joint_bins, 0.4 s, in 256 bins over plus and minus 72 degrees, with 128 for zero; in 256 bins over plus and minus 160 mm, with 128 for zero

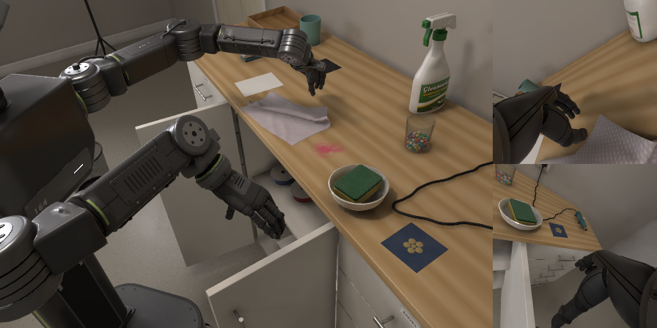R joints 103 16 -96 97 -115 81 -96, 548 26 1015, 0 0 -100, 100 0 0, 81, tips 13 -10 103, 18 89 104, 3 90 105, -11 90 102, -24 88 86. L joints 90 72 -93 74 53 -81 83, 525 605 948, 0 2 -100, -24 -97 -2, 26, tips 13 -20 104, 18 -58 105, 3 -59 105, -11 -59 102, -23 -60 92. Torso joints 681. Camera 773 -417 1562, -35 69 -64, 93 35 -13

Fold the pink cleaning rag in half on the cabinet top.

128 128 128 128 128 128 128 255 128 128 128 128 128 128 128 128 128 128 128 128 128 128 128 119 119 127 117 127 134 135 82 128 128 128 128 128 128 128 128 128 128 128 128 128 128 128 128
